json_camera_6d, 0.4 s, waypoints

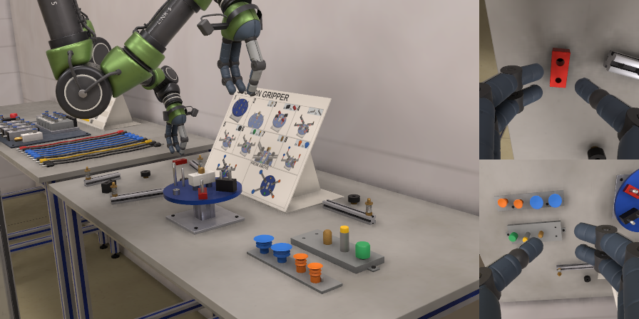R 7 -139 1122, 5 97 25, -57 -18 81, 30, tips 0 -24 146, 12 23 147, -12 23 147. L -202 -34 1953, 5 97 25, 53 18 -83, 30, tips 0 24 145, 12 -23 146, -12 -23 147. Base. Camera 490, -5 -97 -25
{"right": {"position": [0.007, -0.139, 1.122], "rotation": [-0.823, 0.181, -0.539, -0.566, -0.175, 0.805], "gripper": 0.030, "thumb": [0.000, -0.024, 0.146], "index": [0.012, 0.023, 0.147], "middle": [-0.012, 0.023, 0.147]}, "left": {"position": [-0.202, -0.034, 1.953], "rotation": [0.848, -0.172, 0.502, 0.528, 0.184, -0.829], "gripper": 0.030, "thumb": [0.000, 0.024, 0.145], "index": [0.012, -0.023, 0.146], "middle": [-0.012, -0.023, 0.147]}, "base": [0.000, 0.000, 0.000]}

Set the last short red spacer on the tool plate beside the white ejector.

{"right": {"position": [0.007, -0.139, 1.122], "rotation": [-0.823, 0.181, -0.539, -0.566, -0.176, 0.805], "gripper": 0.030, "thumb": [0.000, -0.024, 0.145], "index": [0.012, 0.023, 0.147], "middle": [-0.012, 0.023, 0.147]}, "left": {"position": [-0.199, -0.007, 1.960], "rotation": [0.849, -0.174, 0.499, 0.526, 0.182, -0.831], "gripper": 0.030, "thumb": [0.000, 0.024, 0.145], "index": [0.012, -0.023, 0.146], "middle": [-0.012, -0.023, 0.147]}, "base": [0.000, 0.000, 0.000]}
